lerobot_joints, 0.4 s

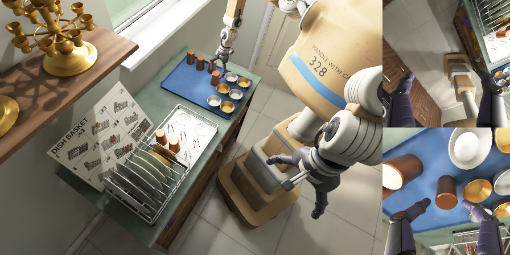R joints 36 92 -122 101 10 -8 -6, 104 -557 929, 24 2 -97, -6 100 0, 62, tips 0 -40 146, 0 39 146. L joints 130 6 -121 70 -82 46 -124, 440 172 1338, 0 0 -100, 0 -100 0, 126, tips 0 75 146, 0 -74 147. Torso joints 732. Base. Camera 728 179 1848, -28 -45 -85, -86 52 1
{"right_j1.pos": 35.8, "right_j2.pos": 92.1, "right_j3.pos": -122.1, "right_j4.pos": 100.7, "right_j5.pos": 10.3, "right_j6.pos": -7.6, "right_j7.pos": -6.1, "right_grip.pos": 50, "right_thumb_x.pos": 0.0, "right_thumb_y.pos": -39.7, "right_thumb_z.pos": 145.8, "right_index_x.pos": 0.0, "right_index_y.pos": 39.4, "right_index_z.pos": 146.4, "left_j1.pos": 130.1, "left_j2.pos": 6.1, "left_j3.pos": -120.9, "left_j4.pos": 70.2, "left_j5.pos": -81.9, "left_j6.pos": 45.7, "left_j7.pos": -123.8, "left_grip.pos": 100, "left_thumb_x.pos": 0.0, "left_thumb_y.pos": 74.6, "left_thumb_z.pos": 146.0, "left_index_x.pos": 0.0, "left_index_y.pos": -74.1, "left_index_z.pos": 146.5, "t1.pos": 732.5, "forward.pos": 0.0, "left.pos": 0.0, "turn_left.pos": 0.0}

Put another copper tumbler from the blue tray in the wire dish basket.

{"right_j1.pos": 33.9, "right_j2.pos": 87.7, "right_j3.pos": -123.4, "right_j4.pos": 96.6, "right_j5.pos": 13.6, "right_j6.pos": -7.6, "right_j7.pos": -4.2, "right_grip.pos": 50, "right_thumb_x.pos": 0.0, "right_thumb_y.pos": -39.6, "right_thumb_z.pos": 145.8, "right_index_x.pos": 0.0, "right_index_y.pos": 39.7, "right_index_z.pos": 146.4, "left_j1.pos": 130.1, "left_j2.pos": 6.3, "left_j3.pos": -120.9, "left_j4.pos": 70.4, "left_j5.pos": -81.9, "left_j6.pos": 45.6, "left_j7.pos": -123.8, "left_grip.pos": 100, "left_thumb_x.pos": 0.0, "left_thumb_y.pos": 74.6, "left_thumb_z.pos": 146.0, "left_index_x.pos": 0.0, "left_index_y.pos": -74.1, "left_index_z.pos": 146.5, "t1.pos": 732.5, "forward.pos": -0.1, "left.pos": -0.1, "turn_left.pos": 0.0}
